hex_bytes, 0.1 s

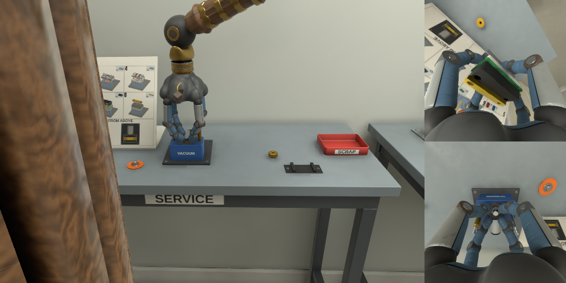R -83 383 868, 0 100 0, -67 0 74, 26, tips 0 -23 179, 23 0 179, 0 23 179, -23 0 179. L -436 301 916, 0 100 0, -5 0 -100, 39, tips 0 31 175, 51 1 178, 0 -28 175, -52 1 177. Base. Camera 465, -1 43 90, 100 2 0

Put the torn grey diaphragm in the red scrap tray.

8007F6820800800800EBE80080F80183980080280082A803800800800800800800800800800E2F80080080080D7ED80C80089B798800800800800800800
